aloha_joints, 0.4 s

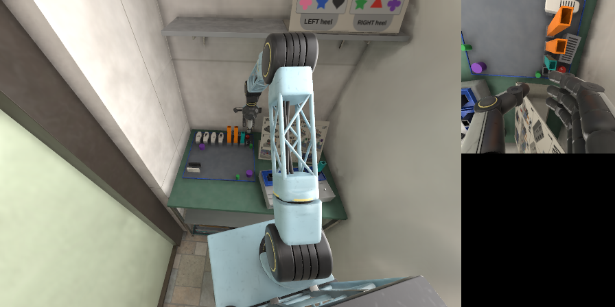R joints 9 44 0 89 -1 46 7, 802 -115 218, 2 -1 -100, 96 -26 3, 33, tips 0 -29 176, 30 28 178, 0 28 178, -30 28 178. Torso joints 605. Base. Camera 15 187 951, 62 -14 -77, -22 -98 0
[0.155, 0.762, 0.005, 1.555, -0.016, 0.799, 0.125, 0.22, 0.000, -0.029, 0.176, 0.030, 0.028, 0.178, 0.000, 0.028, 0.178, -0.030, 0.028, 0.178, 0.605, 0.000, 0.000, 0.000]

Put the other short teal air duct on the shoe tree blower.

[0.121, 0.894, 0.004, 1.440, -0.008, 0.763, 0.162, 0.22, 0.000, -0.029, 0.175, 0.030, 0.028, 0.178, 0.000, 0.028, 0.178, -0.030, 0.028, 0.179, 0.605, 0.000, 0.000, 0.000]
